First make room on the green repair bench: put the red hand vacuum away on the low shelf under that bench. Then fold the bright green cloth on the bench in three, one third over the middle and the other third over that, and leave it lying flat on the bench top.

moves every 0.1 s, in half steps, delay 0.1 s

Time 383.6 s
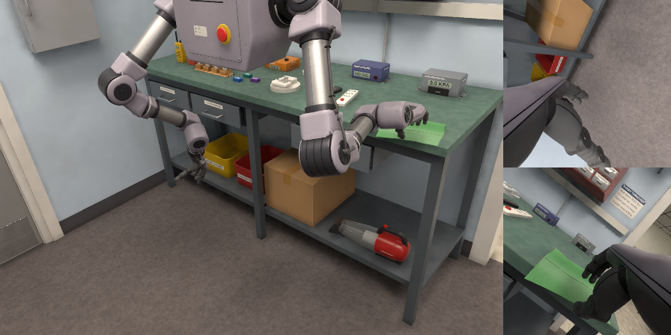C530 R613637531530586541552449569042t515519624i523575626m505575625r487576622l466576610e533601435 L425694569432574496448449431096t515512623i526395624m505394625r484394622l460398603e394585531

R491518490527496479500
R492518491526494482500
R495518491526496482500
R496530490524498481500
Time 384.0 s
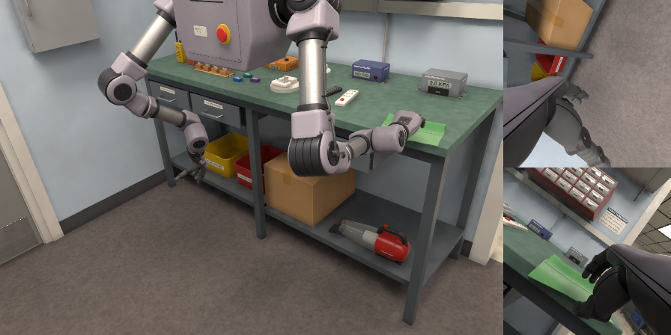C530 R611640529540572557541430559042t515519624i523575626m505575625r487576622l466576610e527600434 L424694570432574496448449431096t515512623i526395624m505394625r484394622l460398603e394585531

R496544493522498483500
R503546506519500485500
R510538518518502490500
R520520528510504493500
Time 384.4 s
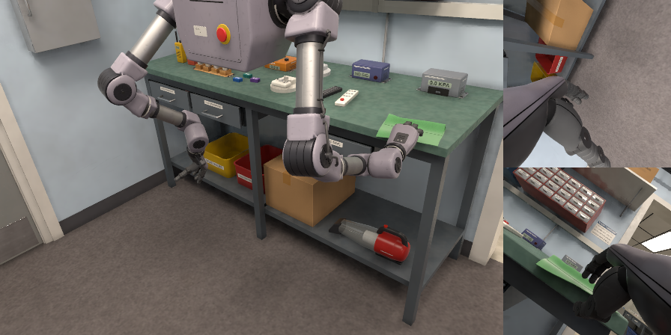C530 R611647529547557567532418548042t515519624i523575626m505575625r487576622l466576610e524605441 L424694569432574497448449431096t515512623i526395624m505394625r484394622l460398603e394585531

R524508532504506499500
R524500532500506500500
R521500529500506500500
R513500518
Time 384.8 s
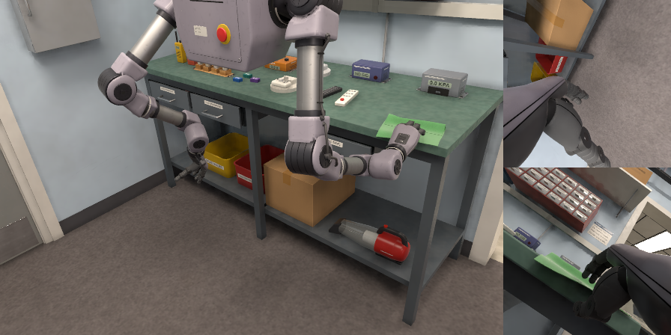C530 R616649536551554567532416543042t515519624i523575626m505575625r487576622l466576610e526609450 L425694570432574497448449431096t515512623i526395624m505394625r484394622l460398603e394585531

R505500506
hold
hold
R500494500t500502500i500497500m500498500r500497500
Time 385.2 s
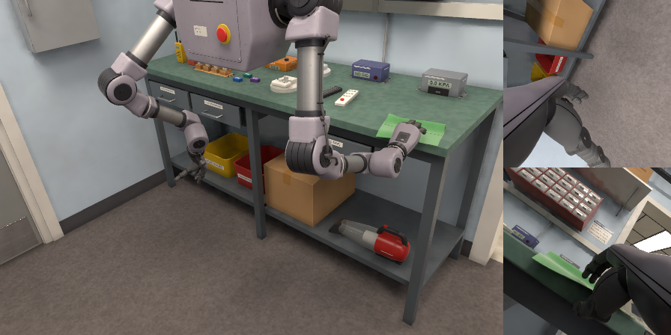C530 R617649537551554566533416543042t515519624i523575626m505575625r487576622l466576610e527610453 L425694569432574496448449431096t515512623i526395624m505394625r484394622l460398603e394585531

R500486497501498501500t500505500i499494500m500495500r501494500l501497500
R499482496i499494500m500495500
R499482496t500504500i499494500m500495500r501494500
R499482499t500504500i499494500m500495500r501494500l501497500
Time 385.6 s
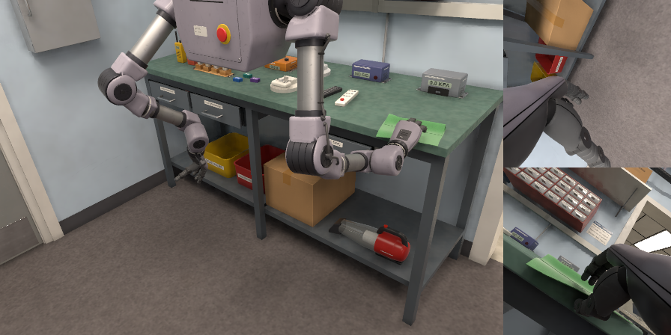C530 R617646537550554567533416543032t515523624i522570626m505570625r487570622l466574610e527610451 L425694569432574496448449431096t515512623i526395624m505394625r484394622l460398603e394585531

R499482499t500504500i499494500m500495500r501494500l501496500
R499488499t500504500i499493500m500495500r501494499
Rt500504500i499493500m500495500r501494499l501496500
Rt500504500i499493500m500495500r501494500l501495500
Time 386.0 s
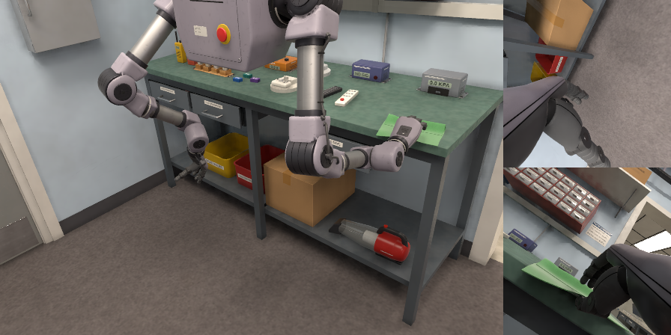C530 R617643536550554567533416543021t515527624i522562626m505564625r488563622l467570610e526609449 L425694570432574496448449431096t515512623i526395624m505394625r484394622l460398603e394585531

Rt500505500i499493499m500495500l501494500
Rt500505500i499493499m500495500r500495500l501494499
Rt500505500i499494500m500495500r501494500l501493499
Rt500501500i500495500m500495500l501494500
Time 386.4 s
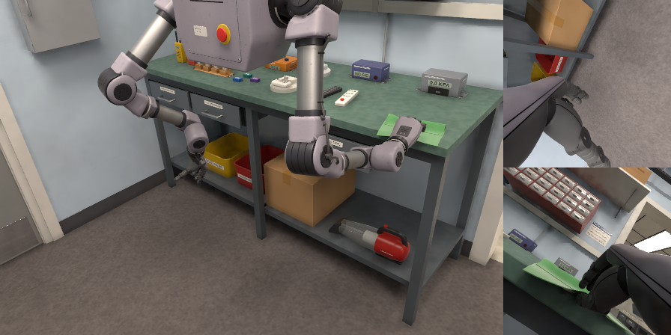C530 R617643536550554567533416543009t515532625i521553625m505558626r488556622l469563609e526609449 L424694570432574496448449431096t515512623i526395624m505394625r484394622l460398603e394585531

Ri499494499m500494500r500495500
Rm500494500r501494500l501496500
Rm500494500l501494500
Rt500502500i500501501l501494500
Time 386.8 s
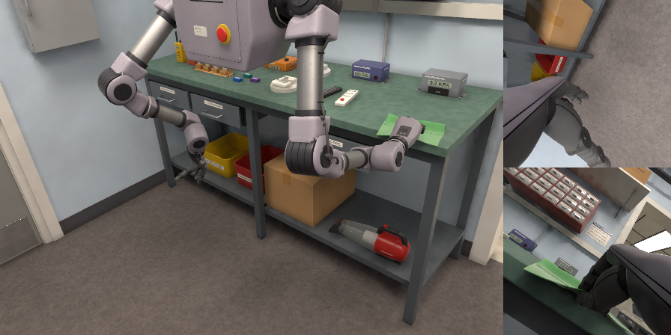C530 R617643536550554567533416543002t515532625i520547625m505551626r489549622l470557609e526609449 L424694570432574496448449431096t515512623i526395624m505394625r484394622l460398603e394585531

Rt501507499i500499500m500499499l502493500
Rt501511498i500496499m500499499
hold
Ri500495498m500499499r500499500
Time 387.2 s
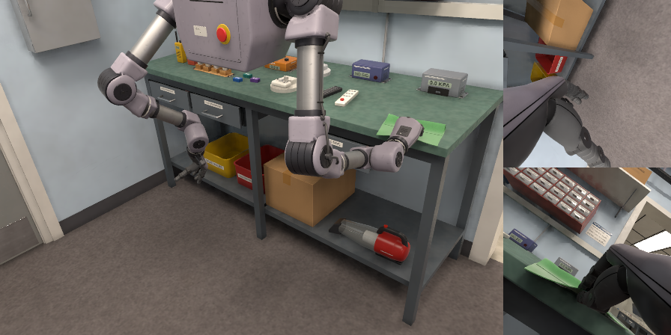C530 R617643536550554567533416543000t515534625i520548625m505548625r489548622l471549610e526609449 L424694569432574496448449431096t515512623i526395624m505394625r484394622l460398603e394585531

Rt501510497m500498499
hold
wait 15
R504496504491504505500
R507492507482508513500
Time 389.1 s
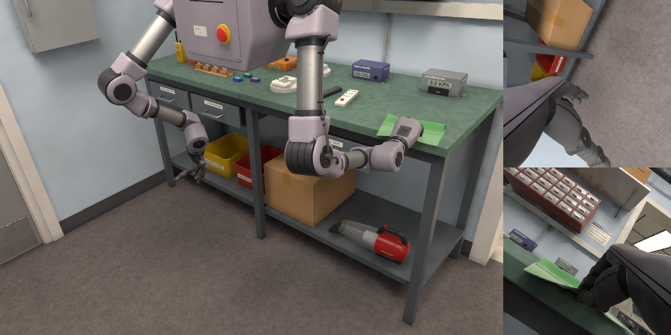C530 R617643536550554567533416543000t515534625i520547624m505547624r489547622l472549609e526609449 L424694569432574496448449431096t515512623i526395624m505394625r484394622l460398603e394585531

R505490509475506517500
R505488512472502520500
R507488510472500520500
R507490507473500521500t501511497i500496498
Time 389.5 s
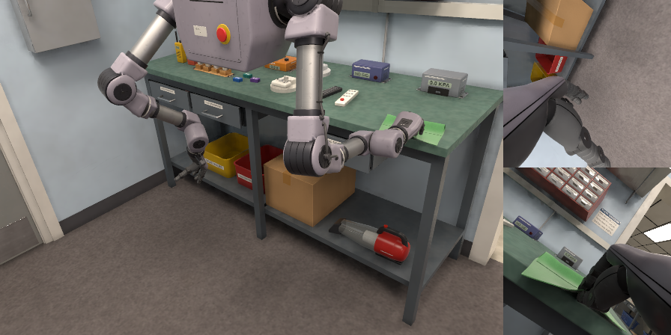C530 R617642537546570555544428554000t515535625i520547624m505547624r489547622l472549609e525608447 L424694570432574496448449431096t515512623i526395624m505394625r484394622l460398603e394585531

R505490506472498523500t501512497i500495498m500499500
R507490507472498523500t501513496i500494498
R507490507472496523500t502514496
R508492509472496523500m500498499
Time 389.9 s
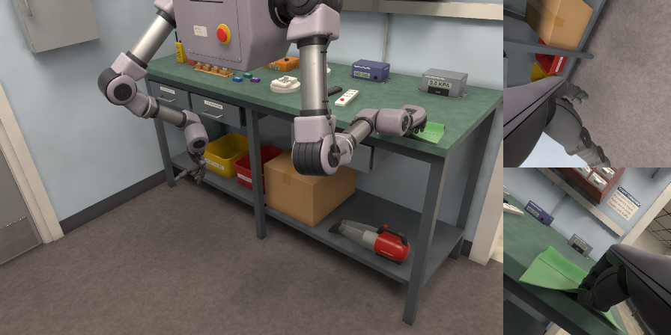C530 R618641538533585540553448567000t514535625i520547624m505547625r489547622l472549609e531608447 L425694570432574496448449431096t515512623i526395624m505394625r484394622l460398603e394585531

R508492509472498523500
R508492509472498523500
R507492510472500523500
R509494510471500521500
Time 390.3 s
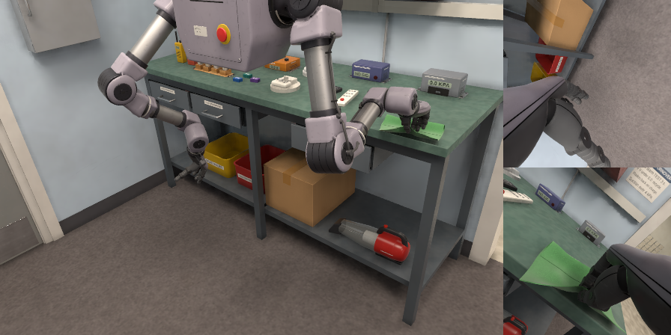C530 R619640539518596523558471576000t515537624i520548625m505547625r489547622l472549609e540611453 L424694570432574497448449431096t515512623i526395624m505394625r484394622l460398603e394585531

R509496513471500521500
R509496513472498523500
R509496513472498523500
R511496512471500521500
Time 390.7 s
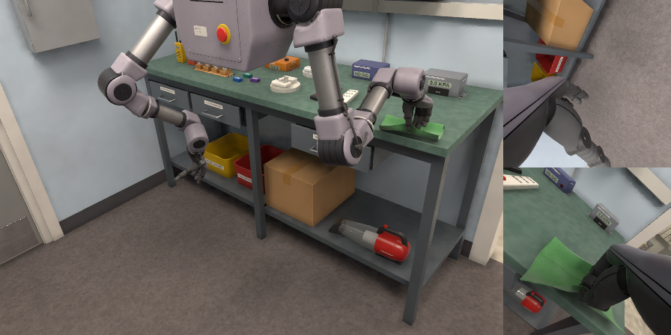C530 R620639541502600503560496580000t515537624i521548625m505548625r489547622l472549609e549614467 L424694570432574497448449431096t515512623i526395624m505394625r484394622l460398603e394585531

R511496515471500521500
R512498516471500521500
R513498518471500521500
R515498519471500521500
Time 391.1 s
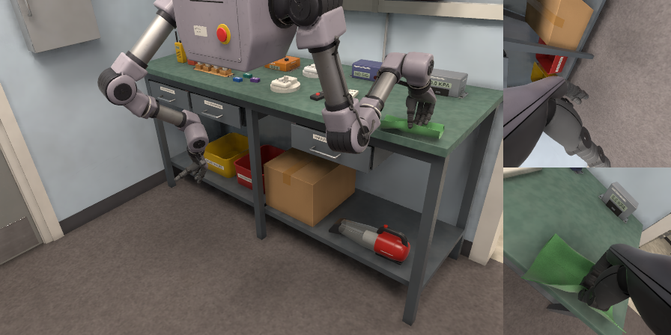C530 R622638543487598483559521578000t514537624i521549625m505548625r489547622l472549609e557614484 L424694570432574497448449431096t515512623i526395624m505394625r484394622l460398603e394585531

R515500519471500521500
R515500519472500520500
R519500524472500520500
R522502531474500518500
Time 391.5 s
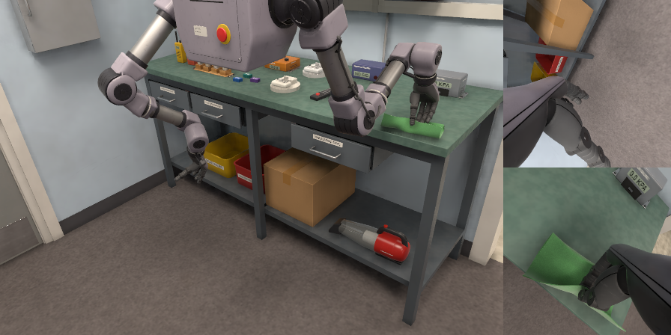C530 R624638546472589464554546571000t514537624i521549625m505548625r489547622l472549609e565609501 L425694570432574497448449431096t515512623i526395624m505394625r484394622l460398603e394585531

R528504537478500517500
R529506538482500513500
R526508535
R521510529
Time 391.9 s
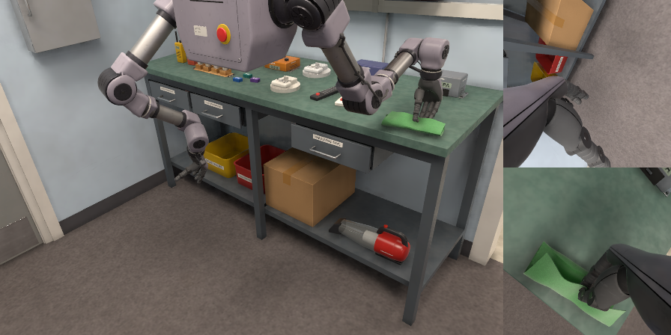C530 R629638553461577450547563562000t514538624i521549625m505548625r489547622l472549609e574600516 L425694570432574497448449431096t515512623i526395624m505394625r484394622l460398603e394585531

R511510515
hold
Rt501508497i499494497m500498499
R500500500500498500500t501505498i500495498m500499499
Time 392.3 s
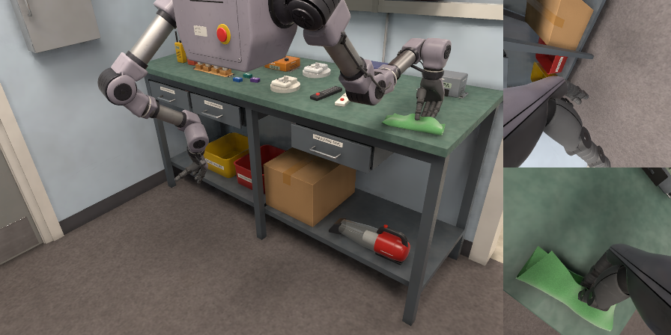C530 R632640556461577449546564561000t514538624i521549625m505548625r489547622l472549609e576596520 L425694570432574497448449431096t515512623i526395624m505394625r484394622l460398603e394585531

hold
R501498501500500500500t501505499
R500500500
hold
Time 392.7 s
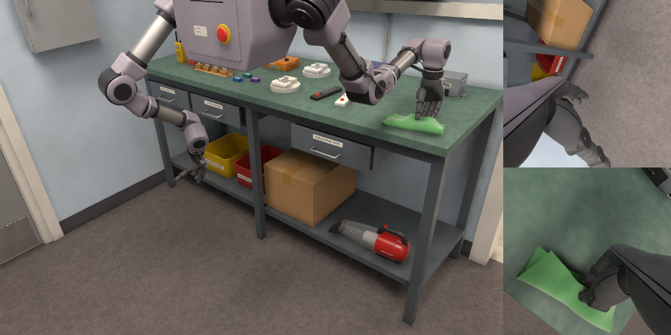C530 R632640556461577449546564561000t514537624i521549625m505548625r489547622l472549609e576596521 L425694570432574496448449431096t515512623i526395624m505394625r484394622l460398603e394585531

Rt501504499i500497499m500501500r500502500l500502500
Rt501500499i500504500m500506500r499508500l499503500
Rt501497500i501509500m500510500r499509500l498511500
Rt501496500i501513501m500510500r499511500l498509500
Ri501509500r499508500l499505500
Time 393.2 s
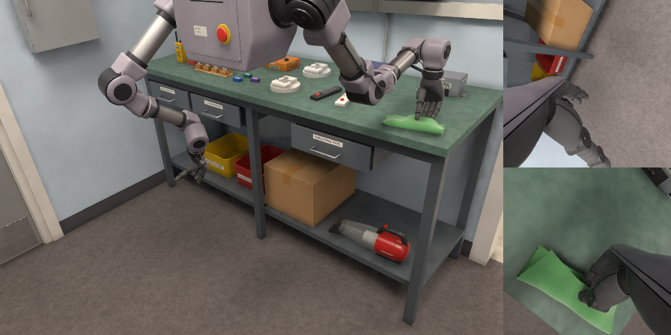C530 R632640556461577449546564561001t515537624i521553625m505554625r489553622l471553609e576596520 L425694570432574496448449431096t515512623i526395624m505394625r484394622l460398603e394585531

Ri500503500l499505500
hold
hold
Rl500501500
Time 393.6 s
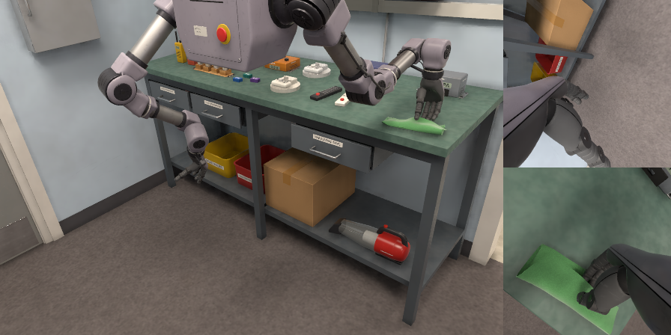C530 R632640556461577449546564561012t515534624i522561625m505560625r488561622l469561609e576596520 L425694570432574496448449431096t515512623i526395624m505394625r484394622l460398603e394585531

hold
hold
R512496513
R523490525
R528480531
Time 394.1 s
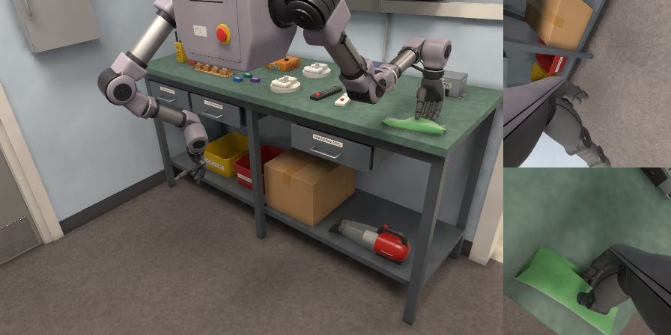C530 R633640558461577449546564561012t515533624i522560625m505561625r488561622l469562609e577596521 L424694569432574496448449431096t515512623i526395624m505394625r484394622l460398603e394585531

R527474527
R516462518503500497500
R504456507506500495500
R493466495515502487500
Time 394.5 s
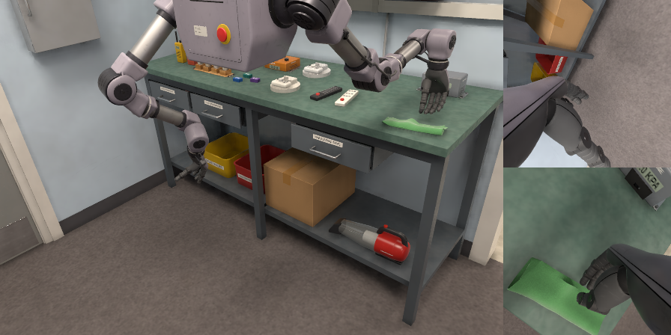C530 R638633563462578449547563562012t515533624i522560625m505561625r488561622l469562609e581589526 L425694570432574497448449431096t515512623i526395624m505394625r484394622l460398603e394585531

R485484486522504480500
R477496480527504479500
R473500479528504477500
R471500477530504476500
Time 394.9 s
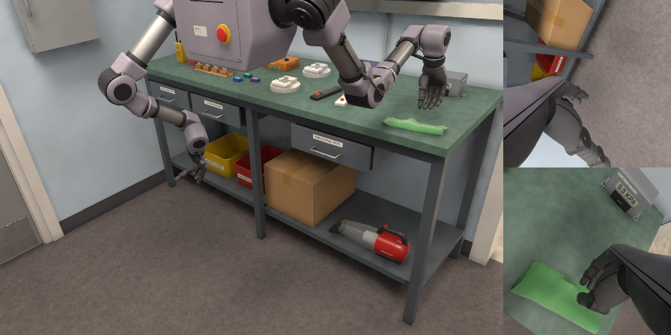C530 R635630561473589464556545570012t515533624i522560625m505561625r488561622l469562609e575598519 L424694570432574496448449431096t515512623i526395624m505394625r484394622l460398603e394585531

R473502476528506477500
R473502476528504477500
R474502477528504477500
R473502479528504477500
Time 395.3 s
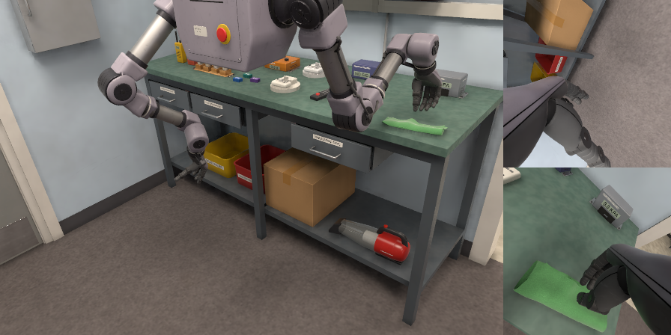C530 R630630557489598484564520575012t515533624i522560625m505561625r488561622l469562609e564609504 L425694570432574496448449431096t515512623i526395624m505394625r484394622l460398603e394585531

R473504479528504477500
R474504477527504476500
R473504476527504476500
R476504479528504477500
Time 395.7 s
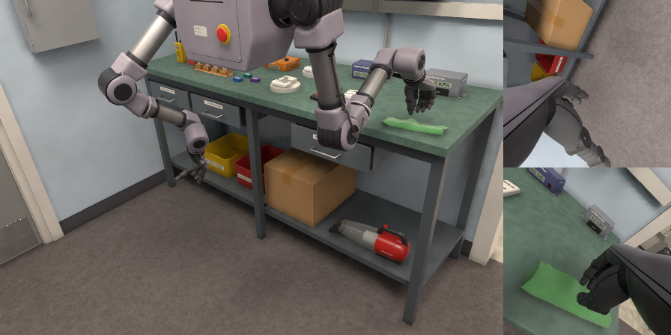C530 R625631553508600506567491574012t515533624i522560625m505561625r488561622l469562609e547616485 L424694570432574496448449431096t515512623i526395624m505394625r484394622l460398603e394585531

R477504480527504479500
R481502485521504484500
R486502491515502489500
hold
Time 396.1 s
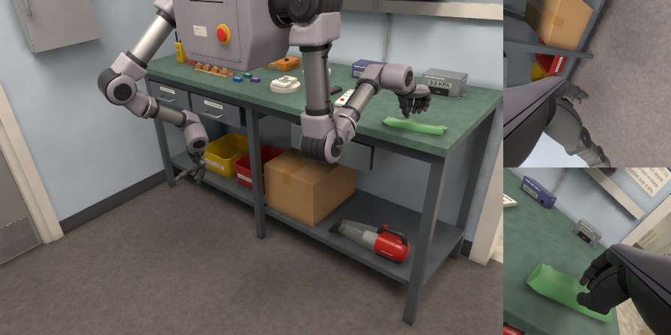C530 R621631550519596519567473569012t515533624i522560625m505561625r488561622l469562609e538616476 L424694569432573496448449431096t515512623i526395624m505394625r484394622l460398603e394585531

hold
hold
hold
Ri500501500
Rt514505500i501513502m500505502r500501500
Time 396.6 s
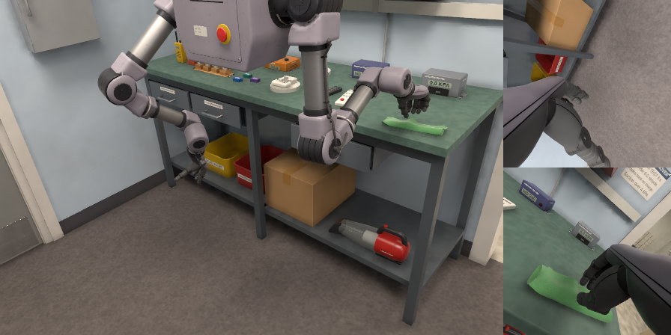C530 R621631550520596521566471569012t515533624i522560625m505561625r488561622l469562609e536616474 L425694570432574496448449431096t515512623i526395624m505394625r484394622l460398603e394585531

Rt537521492i504543498m500529506r499515503l499505500
Rt547538477i507567483m500559500r496545501l495522499
Rt535551462i507562474m500579479r494564489l491541491
Rt504552458i504536479m500557477r494565473l490548481
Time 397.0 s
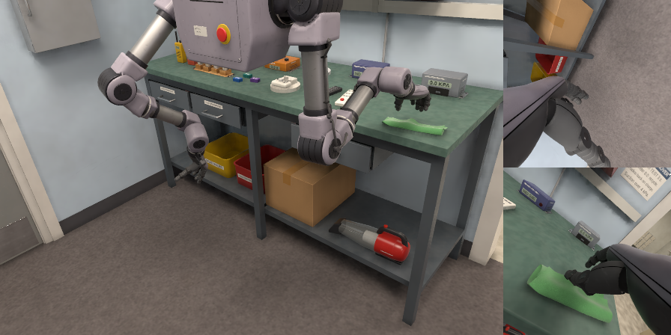C530 R621631550520596521566471569035t560560611i527615619m505604630r485591626l466576610e536616474 L424694570432574496448449431096t515512623i526395624m505394625r484394622l460398603e394585531

Ri502514488l493534481
Rt489516488i501508492m500510491l496516488
Rt494504497m500507492r499505494l498507493
R499504499501500499500t497502499r500502498l499505495
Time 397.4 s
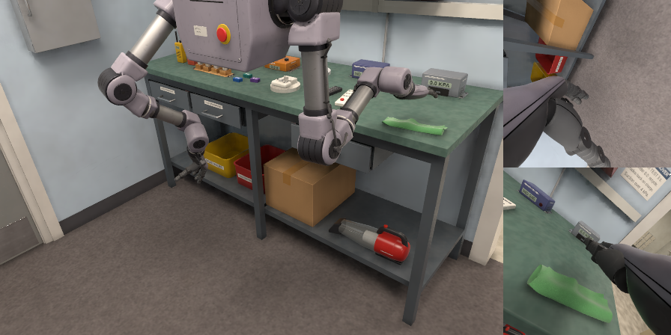C530 R621631550520596521566471569028t558602576i530641599m505649607r480643599l457617590e536616474 L425694570432574496448449431096t515512623i526395624m505394625r484394622l460398603e394585531

R493524498504494496500l499504496
R488548495509490492500t499501499
R482568495513486488500
R482578495516484485500
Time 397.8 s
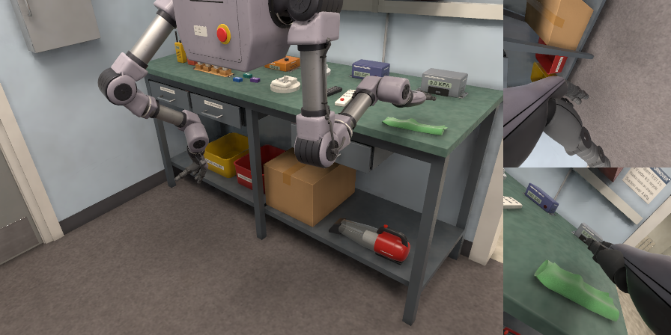C530 R619637550523594526562465571029t555604574i530643597m505653602r480645597l456622585e534616470 L425694570432574496448449431096t515512623i526395624m505394625r484394622l460398603e394585531

R485580495513486488500
R490574495509490492500
R494562500
R499544501
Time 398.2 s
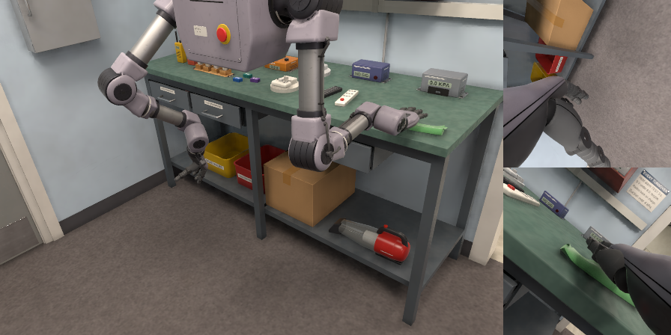C530 R617653549527589536552455573029t555604574i530643597m505653602r480645598l456622585e529614463 L425694570432574496448449431096t515512623i526395624m505394625r484394622l460398603e394585531

R500524500
hold
hold
hold
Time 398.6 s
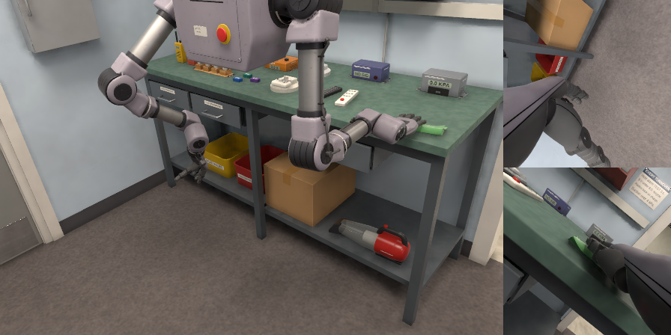C530 R617658549527589536552455572029t555604574i530643597m505653602r480645598l456622585e529614464 L425694570432574496448449431096t515512623i526395624m505394625r484394622l460398603e394585531

hold
R500506500
R500510500
R500512500
R500514500
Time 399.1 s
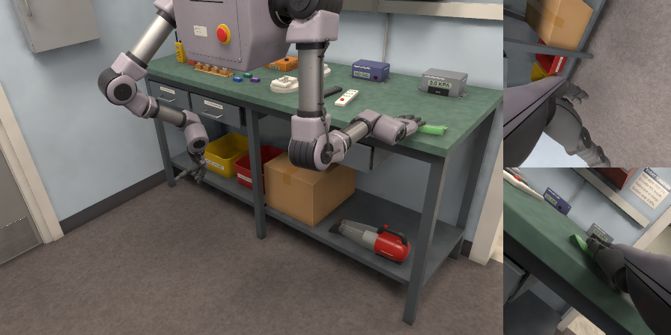C530 R617659549527589536552455573029t555604574i530643597m505653602r480645598l456622585e529614464 L425694570432574496448449431096t515512623i526395624m505394625r484394622l460398603e394585531

R500514500
R499514501
R500512500
R500514500
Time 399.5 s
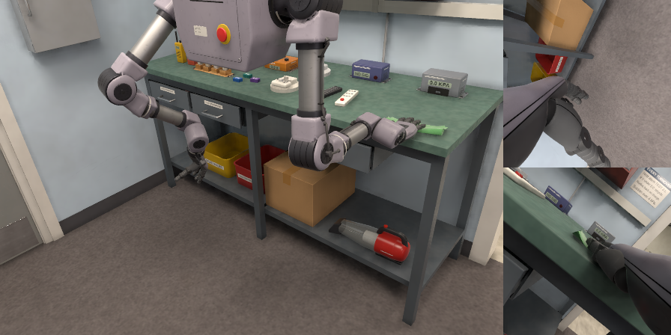C530 R617662549527589536552455572029t555604574i530644596m505653602r480645597l456622585e529614465 L425694570432574496448449431096t515512623i526395624m505394625r484394622l460398603e394585531

R499516499
R499516499
R499514499497500503500r500499501
Rt499500501i500498503l500499501
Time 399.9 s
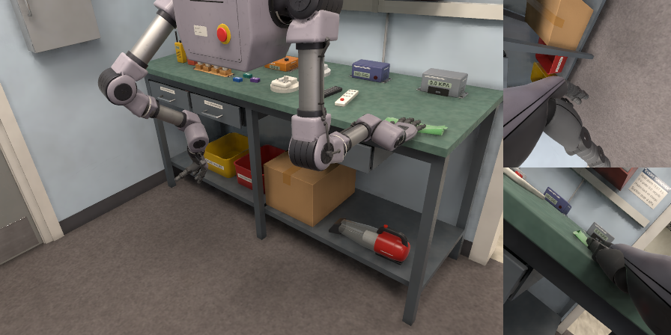C530 R617662550528588538552453572030t555604574i530645595m505653602r480646597l456623584e529614465 L425694570432574497448449431096t515512623i526395624m505394625r484394622l460398603e394585531

Ri500497503r500498501
Rl500498501
R497514497t500500501i500497503
Rr500499502l500498501
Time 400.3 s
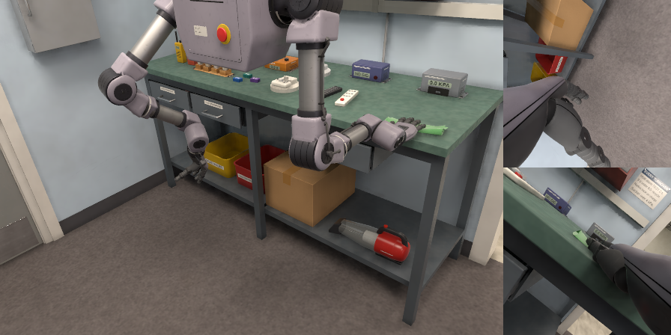C530 R617662550528588538551452571030t555604574i530644596m505653602r480645597l456622585e530614465 L425694570432574496448449431096t515512623i526395624m505394625r484394622l460398603e394585531

Ri500497504r500499502l500499502
R499494499499500501500t499500500l500498503
R499478499497500503500t500500501l500499502
R509466492494500503500i500497503l500499501
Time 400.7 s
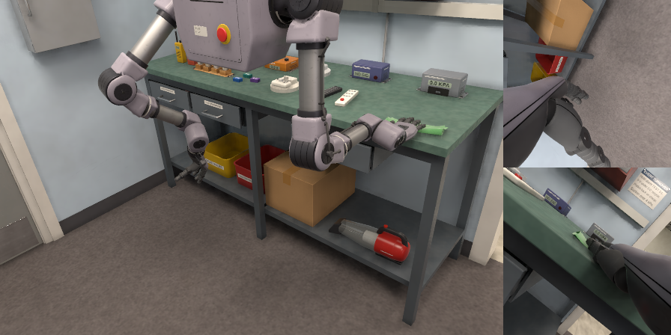C530 R617661549528588539552453571029t555604575i530642598m505653602r480644598l456621586e530614464 L425694570432574497448449431096t515512623i526395624m505394625r484394622l460398603e394585531

R529464479t501500500i500501499r500501499l500501499
R549468467497500503500t501500499i500502497
R557478459
R554488462499502501500
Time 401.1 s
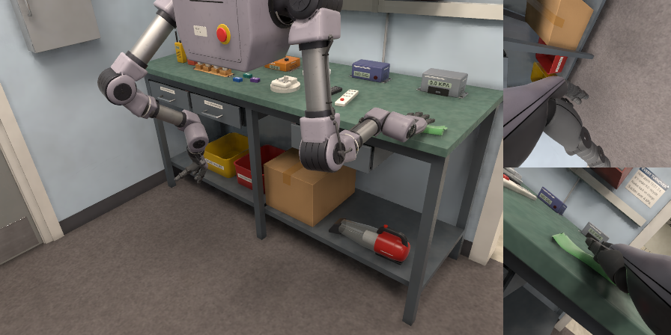C530 R623654545526590536552456573029t556604574i530642598m505653602r480645598l456622586e536613459 L424694570432574496448449431096t515512623i526395624m505394625r484394622l460398603e394585531

R543494470t499500500
R528496480499500501500
R515498489
hold
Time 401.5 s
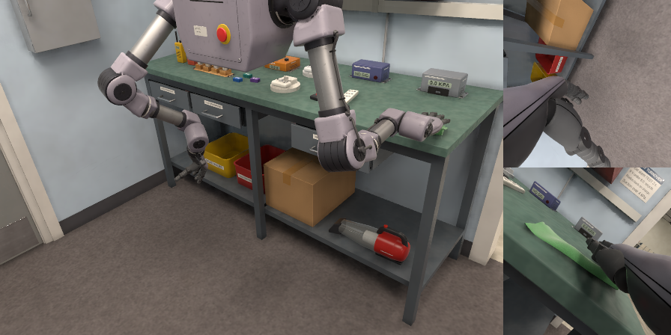C530 R631653539525590535553457573029t555604574i530643597m505653602r480645598l456622586e546610452 L425694570432574496448449431096t515512623i526395624m505394625r484394622l460398603e394585531

hold
hold
hold
R506510486500500497500
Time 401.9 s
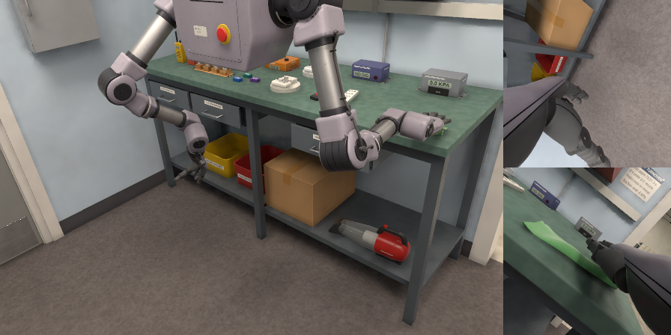C530 R632653539525590535553457573029t555604574i530643597m505653602r480645598l456622586e546609452 L424694570432574496448449431096t515512623i526395624m505394625r484394622l460398603e394585531

R513520475502500496500
R511530477503500497500
R506530489
R501522499
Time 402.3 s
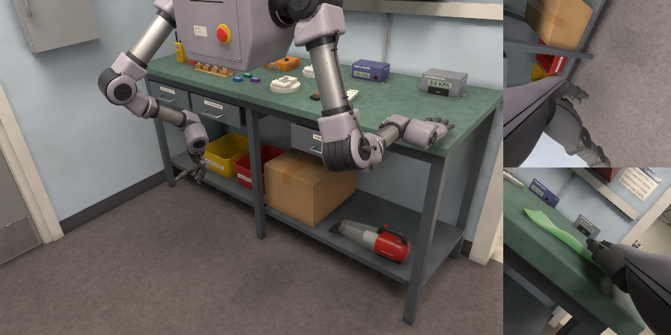C530 R634658535527589536552455572029t555604574i530643597m505653602r480645598l456622586e548608449 L425694569432574496448449431096t515512623i526395624m505394625r484394622l460398603e394585531

hold
hold
hold
hold
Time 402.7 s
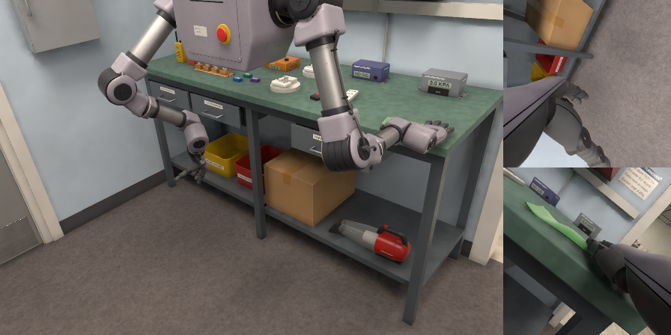C530 R634659535527589537552455572029t555604574i530643597m505653602r480645598l456622586e548608450 L425694570432574496448449431096t515512623i526395624m505394625r484394622l460398603e394585531

R500504500
R500510500
R500514500
R500514500
R500512500
